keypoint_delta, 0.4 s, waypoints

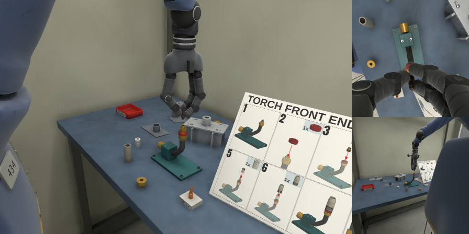R 24 292 707, 0 100 0, 91 0 41, 0, tips 0 -12 176, 15 6 176, -15 13 178. Camera 495, 1 41 91, 100 -2 0

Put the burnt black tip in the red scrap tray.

R501489500499500500499500500t500503499i500502501m500493497
